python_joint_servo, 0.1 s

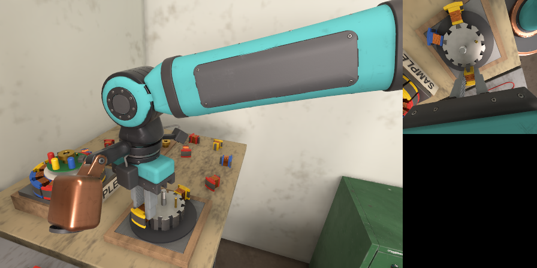R joints -16 -13 121 0 72 -75, 487 122 81, 0 0 -100, -100 -2 0, 20. Base. Camera 215 364 408, 49 -77 -42, -83 -56 6
arm.servo_j([-0.280, -0.235, 2.114, -0.002, 1.263, -1.312])
arm.gripper.move(0.020)
base.move(0.000, 0.000, 0.000)

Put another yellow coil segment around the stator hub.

arm.servo_j([-0.280, -0.234, 2.120, -0.002, 1.255, -1.312])
arm.gripper.move(0.000)
